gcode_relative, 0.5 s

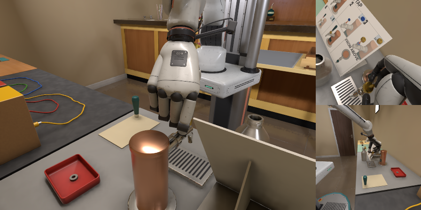R 584 346 153, -11 -11 -99, 75 64 -15, 23, tips 23 36 155, 24 98 156, 9 62 105, -14 57 94, -30 56 84. Base. Camera 888 642 415, -54 -71 -45, -79 61 -2

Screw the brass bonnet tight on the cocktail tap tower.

G91 G1 X1.8 Y1.2 Z0.1 A0.1 B-0.2 C30.0 S22.7
